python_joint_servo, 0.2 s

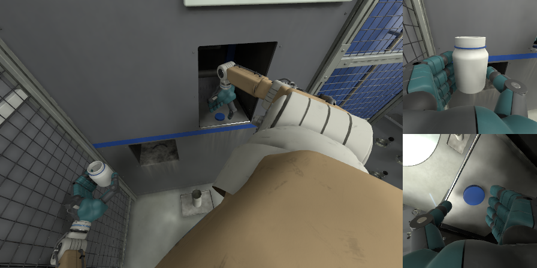R joints 7 66 61 61 -81 -10, 375 -750 922, 2 -9 -100, 97 -24 4, 90, tips 0 -59 181, 43 57 184, 14 57 184, -14 57 184, -43 57 184. L joints 22 -5 41 -68 52 143, 605 -74 884, 57 -82 2, -82 -57 1, 66, tips 0 49 180, 43 -43 184, 14 -44 184, -14 -44 184, -43 -43 184. Torso joints 631. Camera 64 -70 1532, 38 -55 -75, -82 -57 0
right.servo_j([0.119, 1.144, 1.066, 1.062, -1.412, -0.167])
right.gripper.move(0.090)
right.move_thumb(0.000, -0.059, 0.181)
right.move_index(0.043, 0.057, 0.184)
right.move_middle(0.014, 0.057, 0.184)
right.move_ring(-0.014, 0.057, 0.184)
right.move_little(-0.043, 0.057, 0.184)
left.servo_j([0.388, -0.091, 0.717, -1.188, 0.911, 2.496])
left.gripper.move(0.066)
left.move_thumb(0.000, 0.049, 0.180)
left.move_index(0.043, -0.043, 0.184)
left.move_middle(0.014, -0.044, 0.184)
left.move_ring(-0.014, -0.044, 0.184)
left.move_little(-0.043, -0.043, 0.184)
torso.move(0.631)

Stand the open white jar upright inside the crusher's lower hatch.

right.servo_j([-0.100, 1.219, 1.367, 1.055, -1.296, 0.163])
right.gripper.move(0.105)
right.move_thumb(0.000, -0.067, 0.181)
right.move_index(0.043, 0.064, 0.184)
right.move_middle(0.014, 0.064, 0.184)
right.move_ring(-0.014, 0.064, 0.184)
right.move_little(-0.043, 0.064, 0.184)
left.servo_j([0.389, -0.091, 0.718, -1.189, 0.909, 2.497])
left.gripper.move(0.052)
left.move_thumb(0.000, 0.024, 0.176)
left.move_index(0.043, -0.030, 0.181)
left.move_middle(0.014, -0.030, 0.181)
left.move_ring(-0.014, -0.030, 0.181)
left.move_little(-0.043, -0.031, 0.182)
